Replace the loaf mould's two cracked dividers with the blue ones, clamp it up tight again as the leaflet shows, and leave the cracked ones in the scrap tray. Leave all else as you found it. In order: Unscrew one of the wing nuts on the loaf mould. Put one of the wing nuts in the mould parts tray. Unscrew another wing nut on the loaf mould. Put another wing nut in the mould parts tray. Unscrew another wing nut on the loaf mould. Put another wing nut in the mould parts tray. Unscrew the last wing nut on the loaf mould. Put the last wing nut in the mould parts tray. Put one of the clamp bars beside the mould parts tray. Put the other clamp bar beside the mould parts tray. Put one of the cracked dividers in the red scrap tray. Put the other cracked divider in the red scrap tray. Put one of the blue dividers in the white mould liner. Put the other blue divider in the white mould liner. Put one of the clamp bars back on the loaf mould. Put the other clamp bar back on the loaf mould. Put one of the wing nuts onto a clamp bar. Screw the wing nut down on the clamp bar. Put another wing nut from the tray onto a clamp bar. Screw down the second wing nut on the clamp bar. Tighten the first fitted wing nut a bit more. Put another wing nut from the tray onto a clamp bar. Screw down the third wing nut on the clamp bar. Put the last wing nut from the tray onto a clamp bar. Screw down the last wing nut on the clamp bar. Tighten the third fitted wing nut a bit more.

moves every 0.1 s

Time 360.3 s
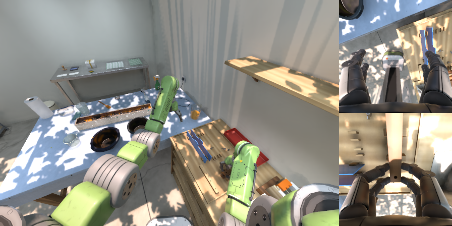C543 R584685314499600500541501409020t518482646i518518646m482518646r482482646e547629246 L497636380499600499600501505126t518574647i518426647m482426647r482574647e473600312

R499514499
hold
R499499498
hold
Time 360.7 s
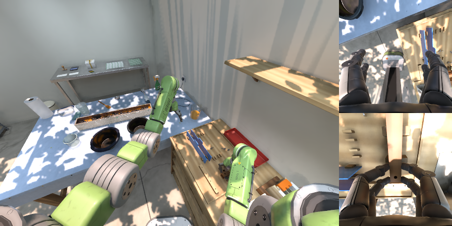C543 R584689314499600501541501409020t518482646i518518646m482518646r482482646e547631246 L497636380499600499600501505126t518574647i518426647m482426647r482574647e473600311

hold
R499500499
R500502499
R500502499
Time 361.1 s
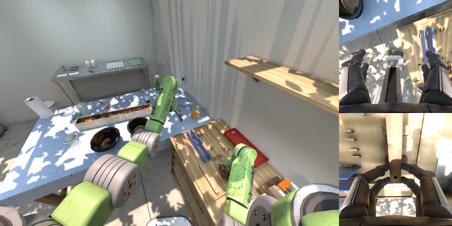C543 R584689314499600501541501409020t518482646i518518646m482518646r482482646e547631246 L497636380499600499600501505126t518574647i518426647m482426647r482574647e473600312

R499501499
R498501499
R498502499
R499502499
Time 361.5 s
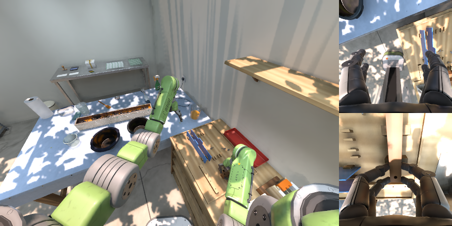C543 R584690314499600501541501409020t518482646i518518646m482518646r482482646e547631246 L497636380499600499600501505126t518574647i518426647m482426647r482574647e473600312

R499502499
R500502498
R499499499
R499499499
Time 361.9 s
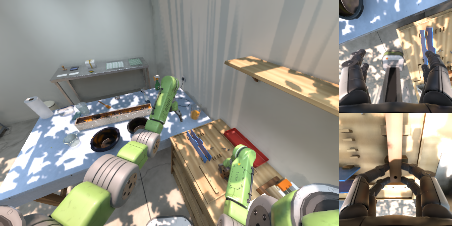C543 R584691314499600501541501409020t518482646i518518646m482518646r482482646e547631246 L497636380499600499600501505126t518574647i518426647m482426647r482574647e473600312

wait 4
Rt500516493i500477489m500475489r500524489
R499500498t500508497i500488496m500488496r500512496
Rt500499500i500500501m500500501r500500501
Ri500501500m500501500r500499500
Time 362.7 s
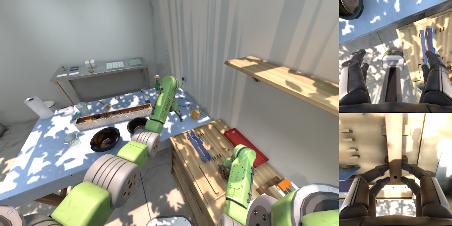C543 R584691314499600501541501409023t518480646i518519646m482519647r482480647e547631246 L497636380499600499600501505126t518574647i518426647m482426647r482574647e473600312

Rt500499500i500502500m500502500r500499500
R499497499t500499499i500502499m500502499r500499499
R500492499t500497500i500503500m500503500r500497500
R500486499t500497500r500497500
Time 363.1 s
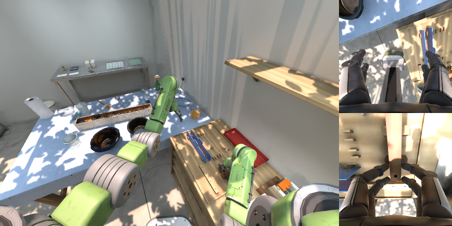C543 R584689314499600501541501409028t518478646i518522646m482522647r482478647e547631246 L497636380499600499600501505126t518574647i518426647m482426647r482574647e473600311

R499483499t500498500m500503500r500497500
R499479499t500499500
R499475499500501500500t500499501i500502501
R504471499500505500500r500499500e504494506
